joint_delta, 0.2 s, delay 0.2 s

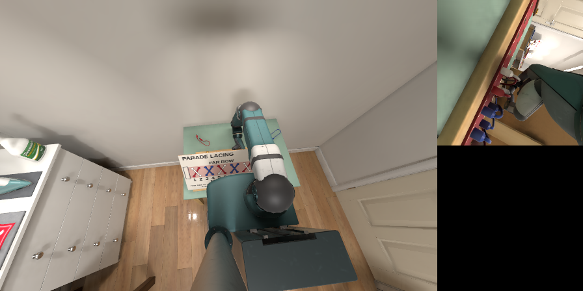R joints 1 92 66 92 106, 357 22 49, -68 59 -43, -66 -76 -1, 0, tips 15 39 106, 19 52 108, 7 44 64. Torso joints 834. Base. Head -6 63. Camera 1 167 965, 45 -4 -89, -10 -100 0

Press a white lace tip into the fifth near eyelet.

R501512471517499500t504506498i502492495m500500499 B500500500
